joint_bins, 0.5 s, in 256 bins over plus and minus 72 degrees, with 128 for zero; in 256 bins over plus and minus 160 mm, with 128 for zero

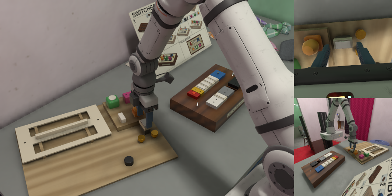R joints 6 43 108 0 29 -81, 571 -51 66, 0 0 -100, -97 26 0, 59. Torso joints 554. Base. Camera -36 465 788, 59 -51 -62, -66 -75 -1

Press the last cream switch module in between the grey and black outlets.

128 132 128 128 124 129 137 128 128 128 128
